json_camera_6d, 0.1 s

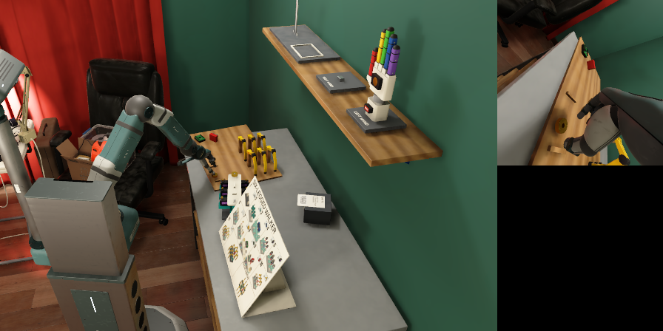R -166 14 2045, 47 74 49, 7 -58 81, 27, tips 15 18 124, 15 76 126, 6 43 74. Base. Camera 1258, 0 -81 -58
{"arm": {"position": [-0.166, 0.014, 2.045], "rotation": [-0.882, 0.344, 0.322, 0.070, -0.580, 0.811], "gripper": 0.027, "thumb": [0.015, 0.018, 0.124], "index": [0.015, 0.076, 0.126], "middle": [0.006, 0.043, 0.074]}, "base": [0.000, 0.000, 0.000]}

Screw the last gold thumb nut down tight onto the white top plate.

{"arm": {"position": [-0.165, 0.019, 2.048], "rotation": [-0.882, 0.344, 0.323, 0.071, -0.580, 0.812], "gripper": 0.027, "thumb": [0.015, 0.018, 0.125], "index": [0.015, 0.076, 0.126], "middle": [0.006, 0.043, 0.075]}, "base": [0.000, 0.000, 0.000]}
